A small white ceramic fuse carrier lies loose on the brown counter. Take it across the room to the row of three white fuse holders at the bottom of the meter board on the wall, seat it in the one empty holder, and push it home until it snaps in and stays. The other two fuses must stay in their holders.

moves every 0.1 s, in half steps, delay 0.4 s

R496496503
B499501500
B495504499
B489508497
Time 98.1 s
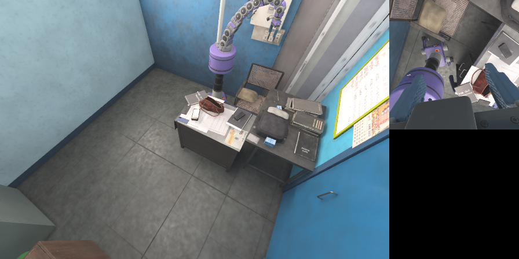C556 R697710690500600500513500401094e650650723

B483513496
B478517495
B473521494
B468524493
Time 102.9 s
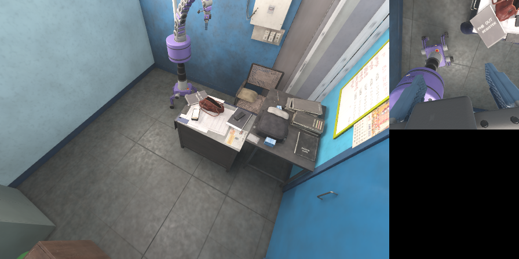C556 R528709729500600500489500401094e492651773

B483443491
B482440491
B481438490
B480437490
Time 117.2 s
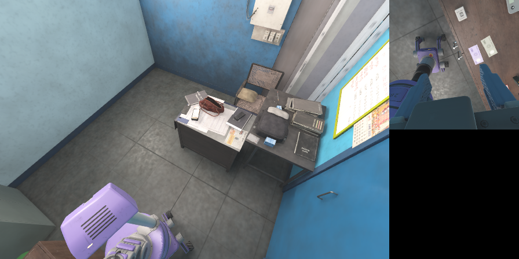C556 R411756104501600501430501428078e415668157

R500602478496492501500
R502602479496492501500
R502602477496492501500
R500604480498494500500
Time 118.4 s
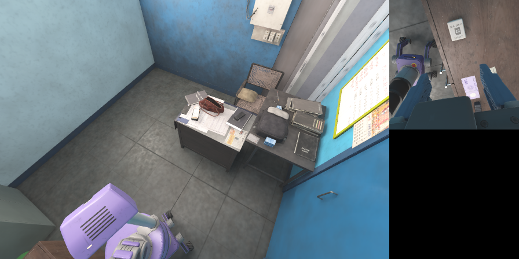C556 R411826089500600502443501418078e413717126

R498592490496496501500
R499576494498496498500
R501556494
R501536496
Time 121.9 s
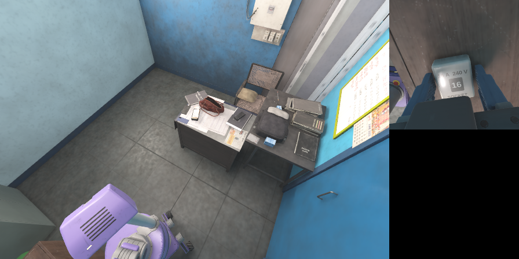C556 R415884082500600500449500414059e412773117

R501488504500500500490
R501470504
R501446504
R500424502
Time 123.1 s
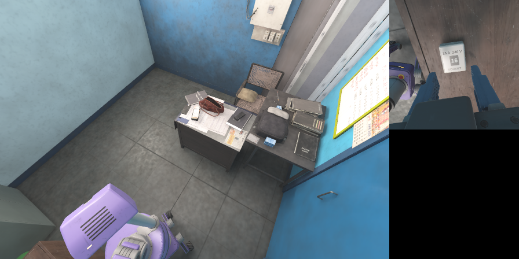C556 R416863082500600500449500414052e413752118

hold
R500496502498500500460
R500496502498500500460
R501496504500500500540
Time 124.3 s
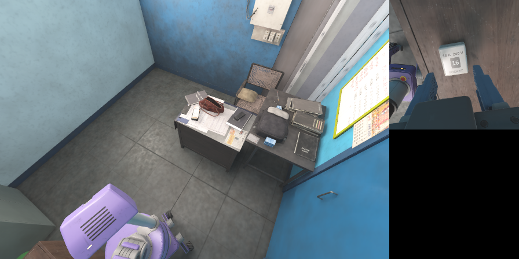C556 R416868083500600501445500416063e413755118

R500532502
R500538502
R501540504
R498534502
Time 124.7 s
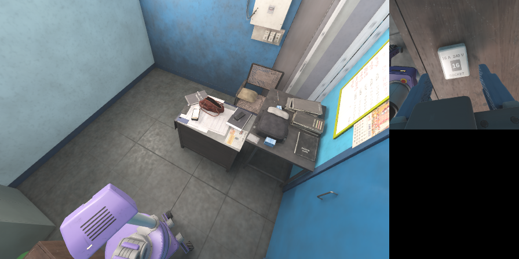C556 R416871083500600500444500417075e413758117

R499528504
R501520504500500500490
R500510502
R500504500
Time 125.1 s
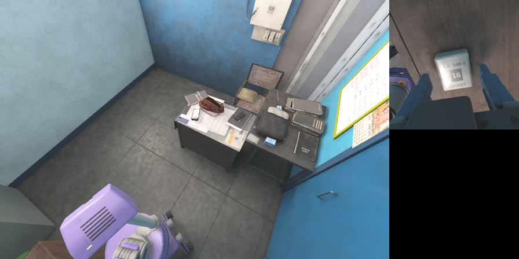C556 R416879083500600500444500417075e413767117

hold
hold
R500496502500500500460
R500496502500500498460
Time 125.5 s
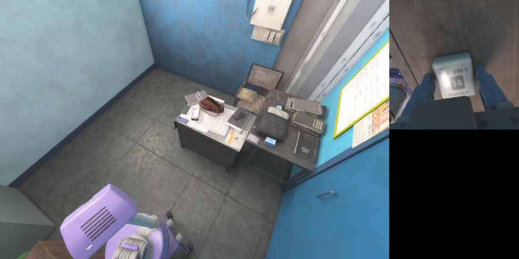C556 R416884083500600501444500417065e413772117

R500496502498500498460
R500496502498500500490
R500496502500500500490
R500482502500500500490
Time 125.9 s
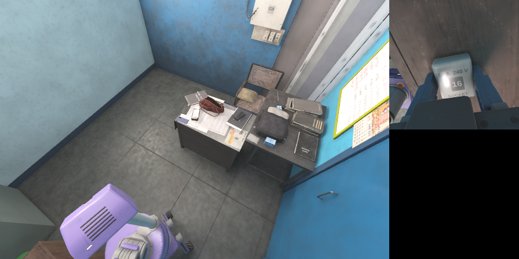C556 R416884083500600501444501417053e413773117

R498464500
R500440502
R503422506
R503416504
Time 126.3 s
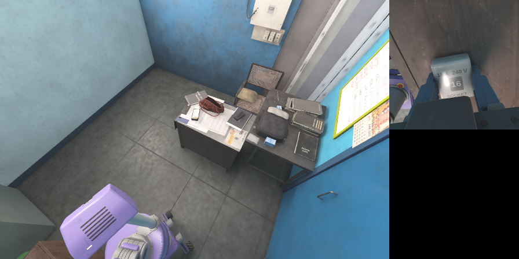C556 R416884083500600500444500417051e412773117

R502422502
R503450504
R503478504
hold
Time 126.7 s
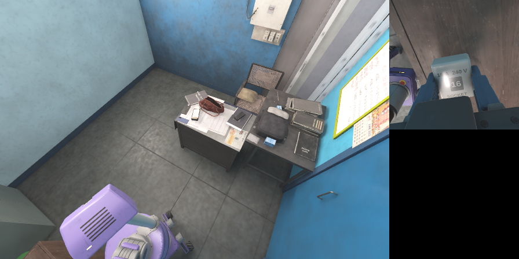C556 R416871083500600499444499417051e413761118

hold
R510480512498496490500
R522462522494492481500
R530446531491492473500
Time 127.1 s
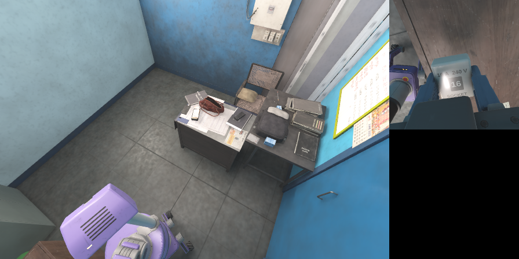C556 R416862083500600500444500417051e414751118

R535440536492490467500
R537438538492488467500
R536436532492490467500
R537436536492490465500
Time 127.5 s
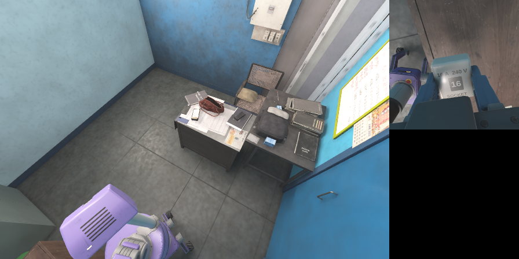C556 R419858085509600497447503415051e412747119

R537434536492488465500
R535436536492488465500
R534434532490488465500
R537434536490488465500
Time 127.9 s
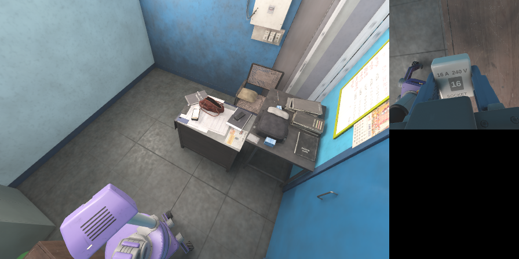C556 R426846093533594492454509411051e406734124

R535434538492488465500
R533434537492488465500
R534434539490488465500
R534434539490490465500
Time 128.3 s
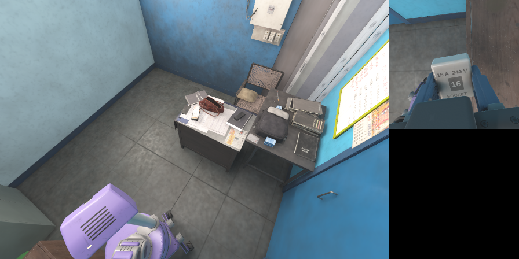C556 R434833100556582489465512407051e394727131

R533434537492488465500
R533434537492488465500
R531436537490488465500e473510509
R532432539489488463500e477512508
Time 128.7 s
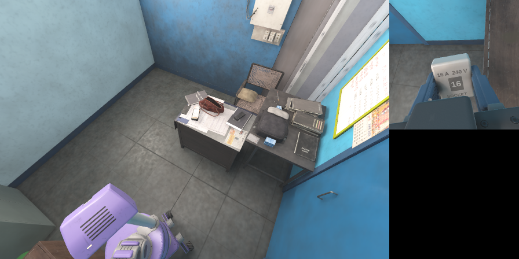C556 R441819107575565489475513404051e383725139

R529432537492488465500e479514510
R532432539492488465500e484518511
R534432541489488463500e488518512
R534430543489490463500e491518508
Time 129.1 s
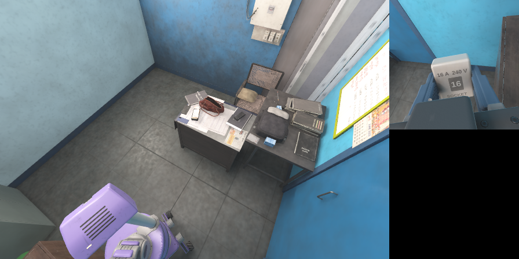C556 R447806115589545492486511402051e376726144

R532430541492490465500e496518503
R525442534493490471500e498518502
R517452527493490475500e502518502
R509470517495494485500e502512498
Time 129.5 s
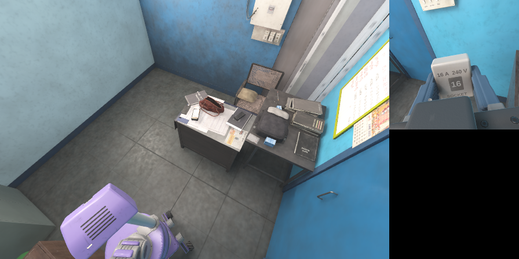C556 R454793122598521498496506400051e373729147

hold
hold
hold
R500496502
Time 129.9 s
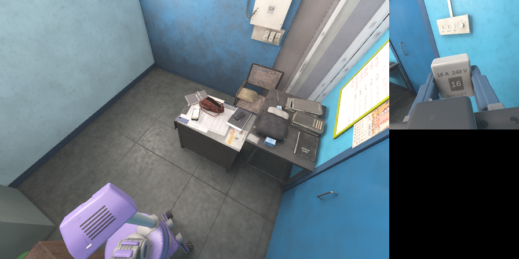C556 R458781128600501504503501400051e372731148

B498501500
R501496504 B496503501
B493505502
B489507502
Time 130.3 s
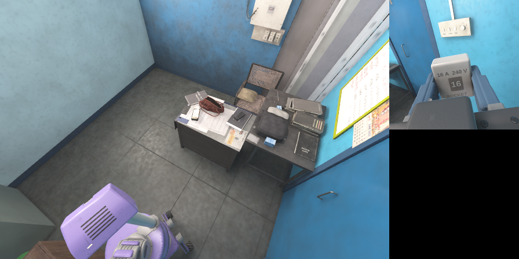C556 R459781128600500504504500400051e372732148

B486508503
B483510504
B479512504
B476514505
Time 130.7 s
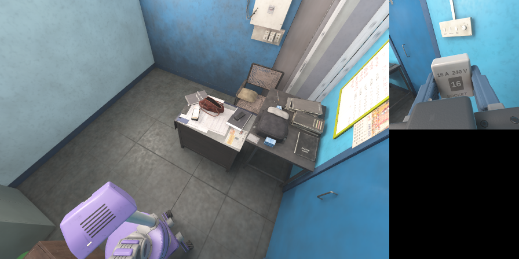C556 R459781131600500504504501400051e372732150

B474516506
B471517506
B468519506
B465521507
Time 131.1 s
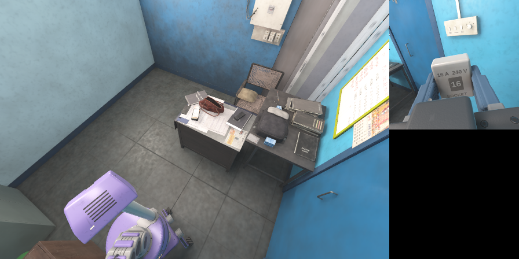C556 R459781140600500505505501400051e372732158

B462522508
B459524509
B457525509
B455527510
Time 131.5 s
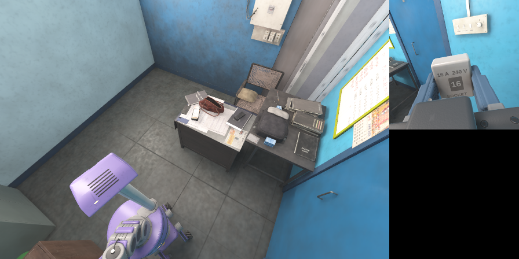C556 R458781156600500507507500400051e371732171

B452528510
B450530510
B448531511
B446532512
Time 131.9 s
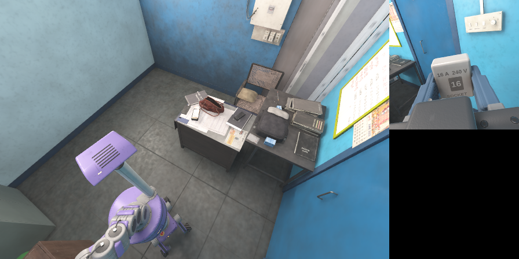C556 R457781178600500510510500400051e369732190

B444532512
B442534512
B441535512
B439536513
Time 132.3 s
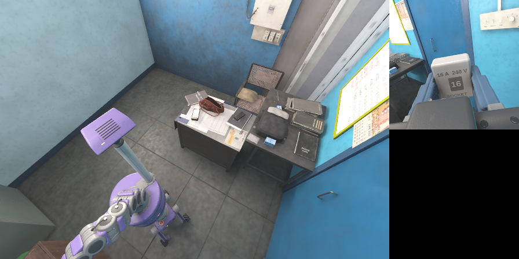C556 R455781204599500513513500401051e367732213

B438536513
B437537513
B436537513
B435538514
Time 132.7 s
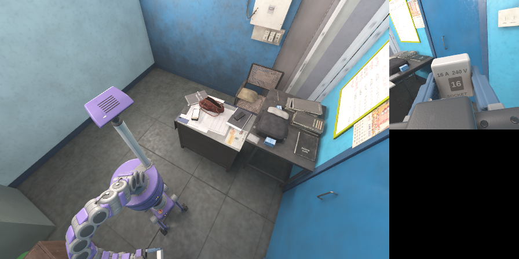C556 R451781235599500517517500401051e363732240

B434538514
B434539514
B434539514
B433539514
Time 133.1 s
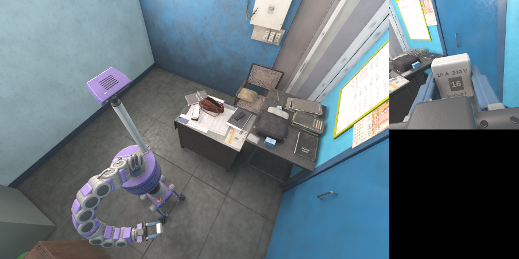C556 R446781267598500521521500402051e358732269

B433539514
B433539514
B433539514
B433539514
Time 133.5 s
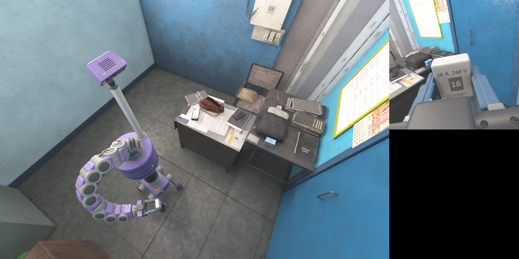C556 R439781301597500525525500403051e351732299

B435538514
B435538514
B436538513
B437537513
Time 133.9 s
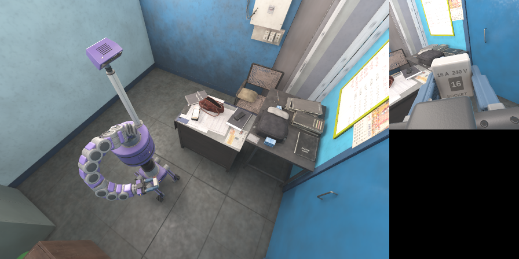C556 R431781335596500529529500404051e343732329

B438536513
B439535513
B441535512
B443534512
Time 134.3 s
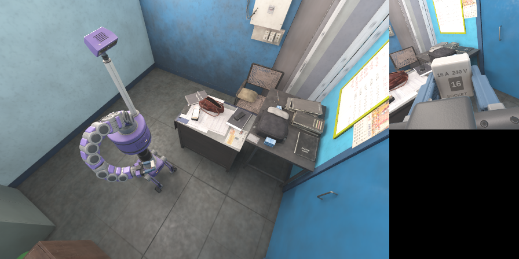C556 R421781368595500533533500405051e334732358

B444533512
B446531511
B448530511
B451529511
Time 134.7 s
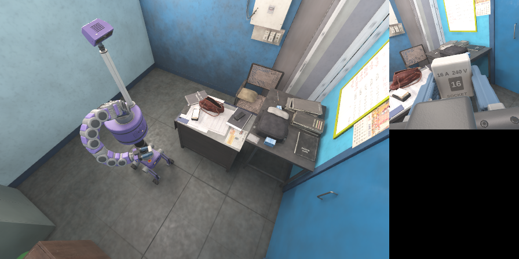C556 R411781398593500536536500407051e324732385

B453528510
B455527509
B457526509
B460524509
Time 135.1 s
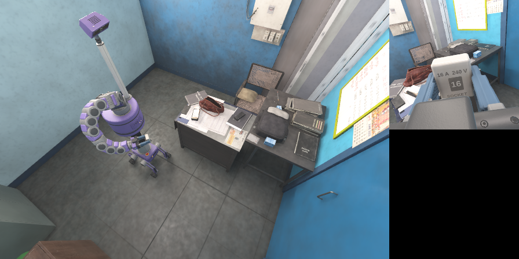C556 R402781424592500539539500408051e315732409

B462522508
B465520507
B468519507
B471517506
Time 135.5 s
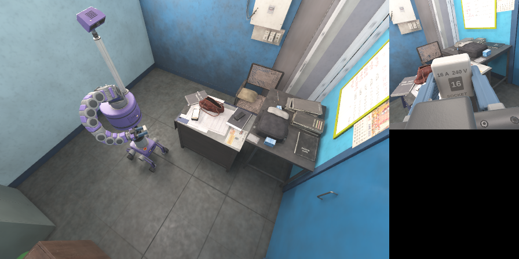C556 R393781446591500542542500409051e306732428

B474516505
B477514505
B480512504
B483510504
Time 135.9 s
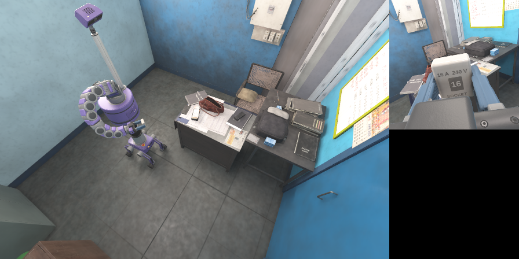C556 R386781462590500544544500410051e299732443

B486508503
B489506502
B493504501
B496503501
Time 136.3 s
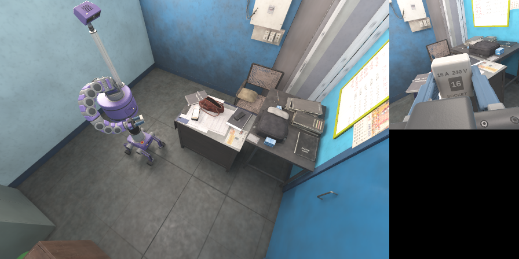C556 R381781473589500545545500411051e294732453

hold
B500503501
B502506501
B503511502
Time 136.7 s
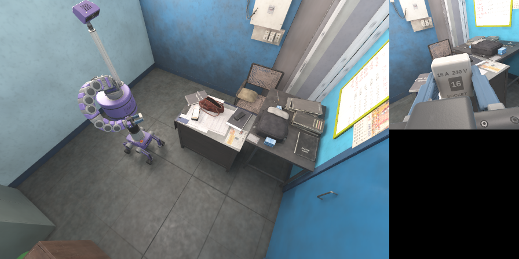C556 R379781477589500545545500411051e292732458

B504515503
B505520503
B505523504
B506527505
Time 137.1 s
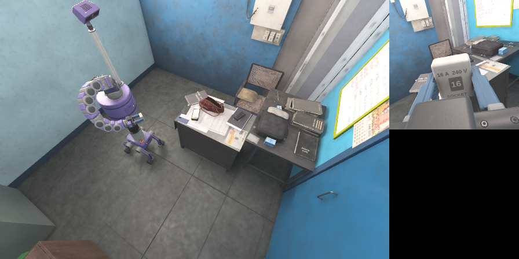C556 R379781478589500546546501411051e293732460

B507530505
B508534506
B509538507
B510541507
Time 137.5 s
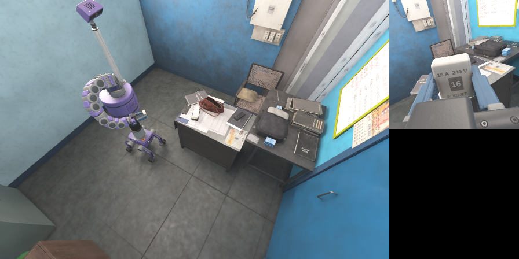C556 R386781487588500547547501412051e299732467

B510544507
B511548508
B512551509
B512554510
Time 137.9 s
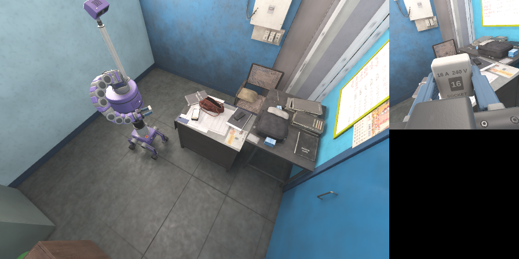C556 R397781501587500549548500413051e310732478

B513557510
B514559510
B514561511
B514564512
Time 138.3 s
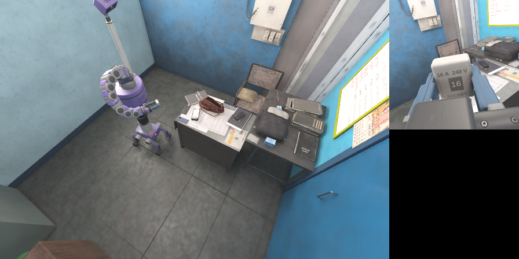C556 R412781521586500551551500414051e324732495

B515566512
B516568512
B516570512
B516571512
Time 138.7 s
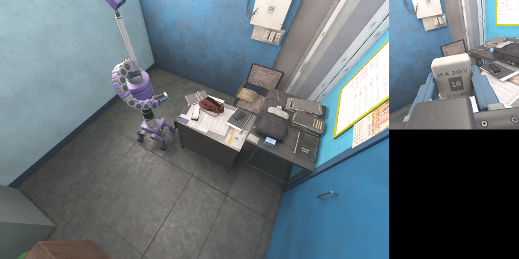C556 R429781546585500553553500415051e342732517

B516572512
B516573513
B517574513
B517575513
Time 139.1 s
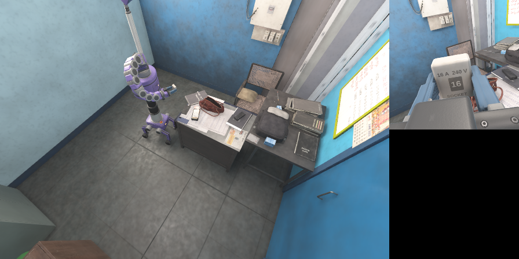C556 R448781575583500556556500417051e362732543

B517575513
B517576513
B517575513
B517575513
